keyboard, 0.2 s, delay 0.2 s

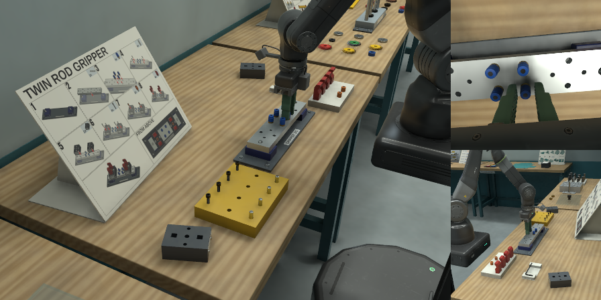R 171 550 1062, 0 100 0, 46 0 89, 23. Base. Camera 616, 1 53 85, 100 -1 0

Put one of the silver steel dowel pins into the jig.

> r17 s3
